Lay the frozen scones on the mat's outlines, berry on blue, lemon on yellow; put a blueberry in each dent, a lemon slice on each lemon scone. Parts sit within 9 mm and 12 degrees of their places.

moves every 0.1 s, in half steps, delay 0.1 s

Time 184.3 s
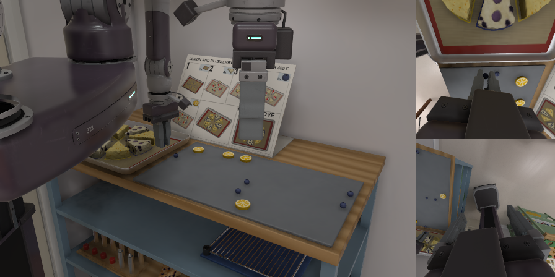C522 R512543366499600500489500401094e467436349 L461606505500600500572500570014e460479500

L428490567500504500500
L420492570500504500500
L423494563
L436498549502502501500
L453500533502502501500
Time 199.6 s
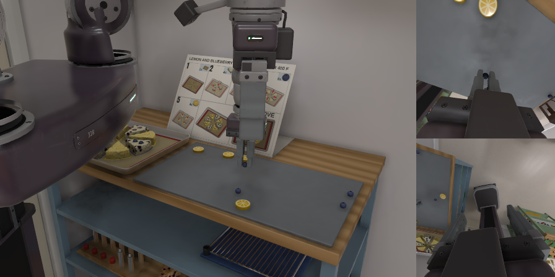C522 R512543366499600500489500401094e466436349 L520605472500600500596500472014e506480464

L445488596
L431488598
L419490594500502500500
L413492589
L406492581
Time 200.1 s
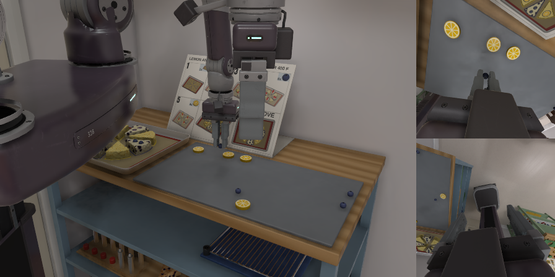C522 R512543366499600500489500401094e466436348 L502603499501600499596499471014e489479484

L398492575
L394494569
L389496560502502501500
L386496552
L384498544
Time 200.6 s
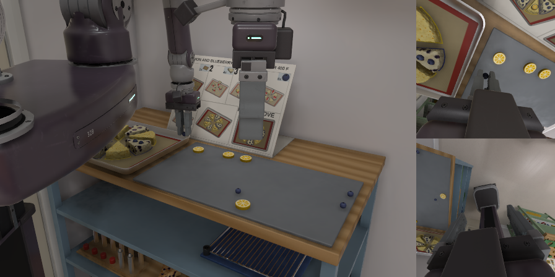C522 R512543366499600500489500401094e467436348 L473602517501600499595499470014e466478496

L378500537
L376500532
L374500522501502503500
L374502513
L376504500
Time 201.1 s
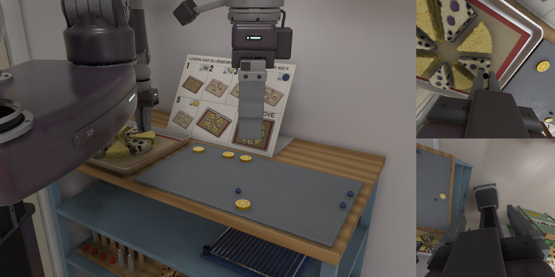C522 R512543366499600500489500401094e467436348 L439602525501600500595499469014e440480500

L378504491
L392504484501502503500
L411506477
L436504481
L461502484
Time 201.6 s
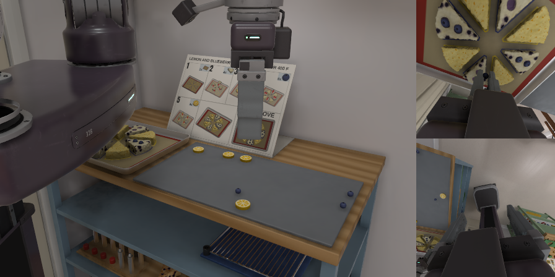C522 R512543366499600500489500401094e467436348 L413604522501600500595499468014e421482497

L481500489
hold
hold
hold
hold
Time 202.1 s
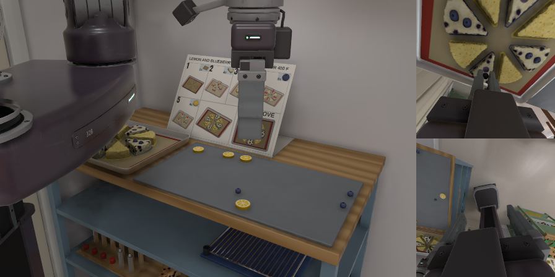C522 R512543366499600500489499401094e467436348 L410604521500600500595500469014e420483496

hold
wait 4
L501516498
L502532496
L502530496
L501520498
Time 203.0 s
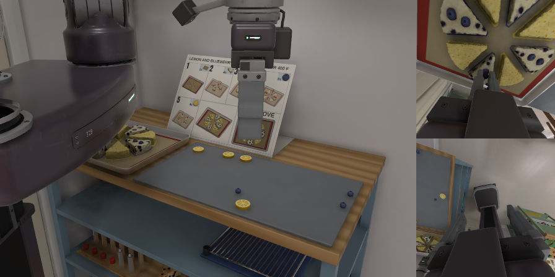C522 R512543366499600500489500401094e467436348 L410609521500600500595500469014e419487497

L502514496
L502508496501500498506
hold
L500498500
hold
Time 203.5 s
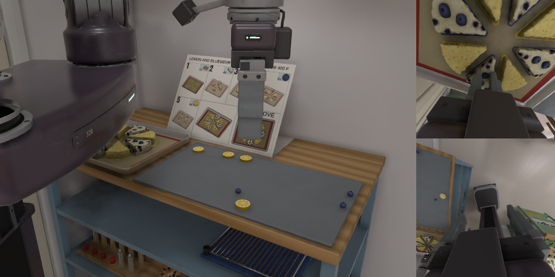C522 R512543366499600500489500401094e467436348 L410612521501600500595499468020e419489498

hold
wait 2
L504478500
L513460504
L549462513
L589474518499498502500
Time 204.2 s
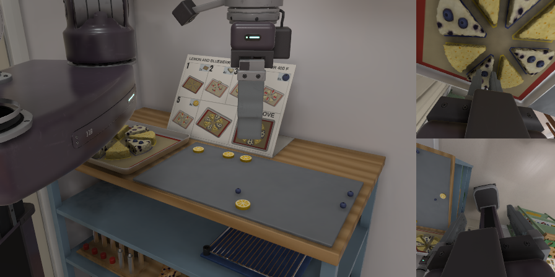C522 R512543366499600500489499401094e467436348 L413607522500600500595500469020e423484498

L614482512
L626488500500498500508
L629492486
L629492475
L625494465
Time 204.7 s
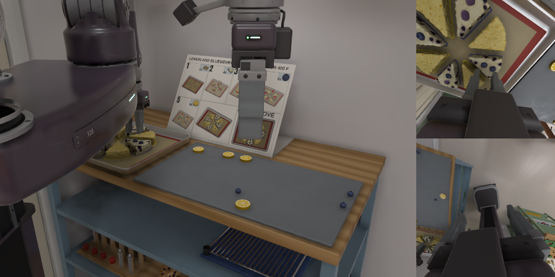C522 R512543367499600499489499401094e467436348 L445603522499600500595501470028e449479499

L624496455501498498500
L619498446
L616500438
L611502431
L606502422
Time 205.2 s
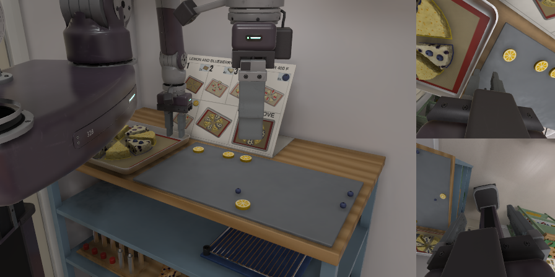C522 R512543366499600500489499401094e467436348 L479603509499600501596501471028e475478491

L598500416499498497500
L591502406
L583504400
L577506395
Re500498500 L566506390500498500500e564508413
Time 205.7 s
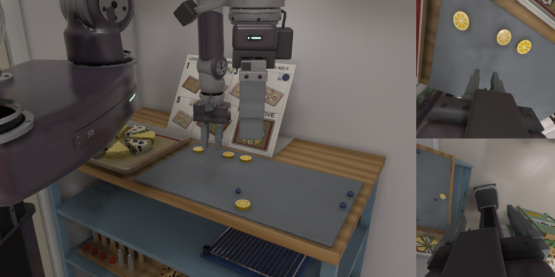C522 R512543366499600500489499401094e467436348 L504604484500600500596500472028e498478474

Re502498501 L555506385e549508402
Re502498501 L542506394e531508402
Re502498501 L527506406e515510414
L515502432e504504436
Re502498501 L506500454e495504455
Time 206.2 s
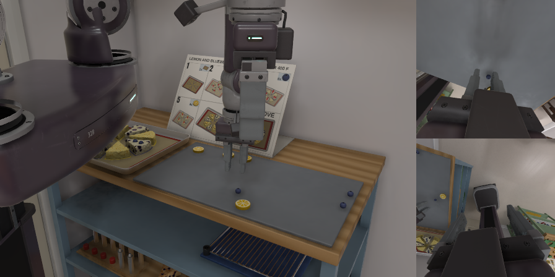C522 R512543366499600500489499401094e467435349 L516606456500600500596500472028e508480451

L503500479e493504477
Le494502490
L498498499
hold
hold
